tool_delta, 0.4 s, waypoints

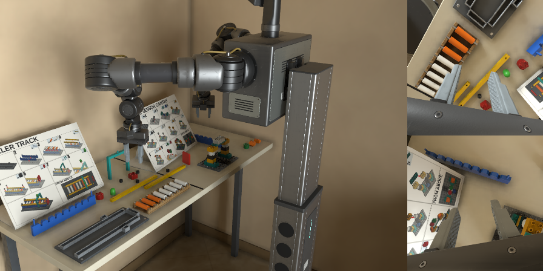R 10 645 1968, 2 88 47, 100 0 -3, 46. L -256 647 1415, 0 100 0, -98 0 19, 41. Base. Camera 855, 1 36 93, 100 -2 0

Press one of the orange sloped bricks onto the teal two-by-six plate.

R500501500500500501500 L499499500500500500500 B488501373
